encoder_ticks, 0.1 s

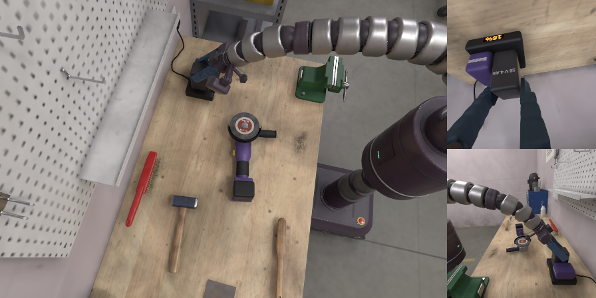R joints 42 27 -23 6 4 10 3, 889 -103 127, 64 0 -77, 0 100 0, 57. Torso joints 355. Camera 679 520 1074, 4 -35 -94, -98 -22 4
2529,2359,1784,2118,2095,2165,2084,57,355

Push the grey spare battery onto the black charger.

2524,2361,1788,2118,2085,2165,2084,30,355
